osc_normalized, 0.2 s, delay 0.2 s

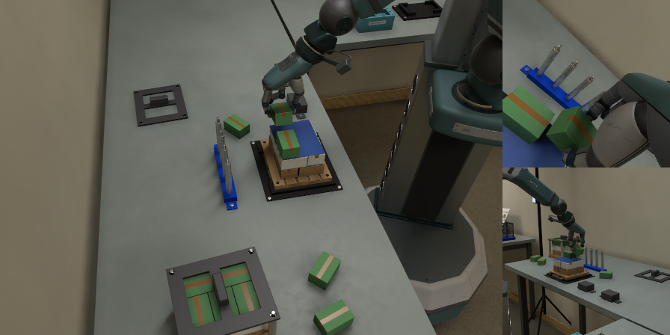R 295 -460 145, 0 2 -100, 42 -91 -1, 21, tips 15 21 124, 15 70 126, 7 45 63. Base. Camera 1054 -329 769, -67 -18 -72, -25 97 -1

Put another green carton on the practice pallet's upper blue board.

[0.016, 0.005, -0.059, 0.000, 0.005, 0.011, 0.87, 0.000, 0.000, 0.000, 0.000, 0.000, 0.000, 0.000, 0.000, 0.000, 0.000, 0.000, 0.000]
